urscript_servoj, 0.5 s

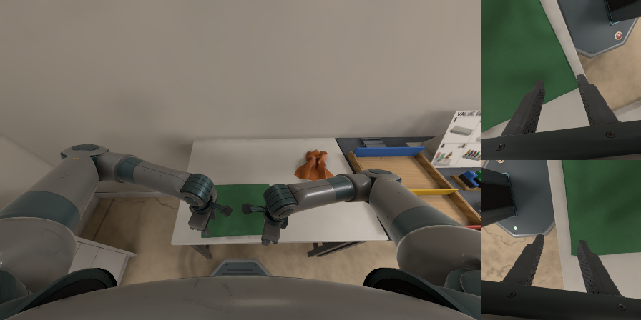R joints 51 30 -91 141 -124 101 32, 281 -99 65, -8 1 -100, 97 -24 -8, 53. L joints 64 33 -101 139 61 -90 4, 313 117 68, -8 1 -100, -97 24 8, 53. Torso joints 827. Base. Head 0 52. Camera 130 0 717, 61 0 -79, 0 -100 0
servoj([0.8842, 0.5320, -1.5797, 2.4633, -2.1575, 1.7566, 0.5499]) # right
rq_move(149) # right
servoj([1.1131, 0.5698, -1.7626, 2.4183, 1.0597, -1.5686, 0.0683]) # left
rq_move(150) # left
set_torso([0.827])
set_base([0.000, 0.000, 0.0000])
set_head([-0.0011, 0.9072])

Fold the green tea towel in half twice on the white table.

servoj([0.9369, 0.4914, -1.5901, 2.4704, -2.1613, 1.7838, 1.0036]) # right
servoj([1.2608, 0.5600, -1.7686, 2.3094, 1.1439, -1.4876, -0.4330]) # left
set_base([0.000, 0.000, -0.0001])
set_head([0.0001, 0.9071])
